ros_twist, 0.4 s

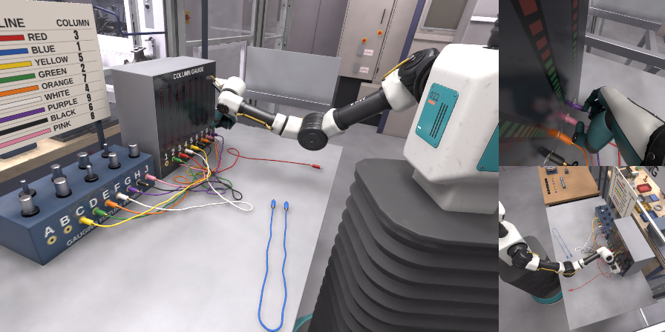R 579 -524 86, 49 6 -87, -29 -93 -23, 11, tips 17 29 106, 18 67 107, 6 43 71, -10 40 63, -22 40 56. Base. Camera 437 535 515, -1 -88 -48, -100 -3 8

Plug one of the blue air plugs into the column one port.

twist: {linear: {x: 0.002, y: 0.022, z: 0.022}, angular: {x: 0.00, y: 0.02, z: -0.05}}
gripper: {position: 0.011}
thumb: {thumb_x: 0.000, thumb_y: 0.000, thumb_z: 0.000}
index: {index_x: 0.000, index_y: 0.000, index_z: 0.000}
middle: {middle_x: 0.000, middle_y: 0.001, middle_z: 0.003}
ring: {ring_x: 0.000, ring_y: 0.000, ring_z: 0.005}
little: {little_x: 0.000, little_y: 0.001, little_z: 0.005}
cmd_vel: {linear: {x: 0.000, y: 0.000}, angular: {z: 0.000}}
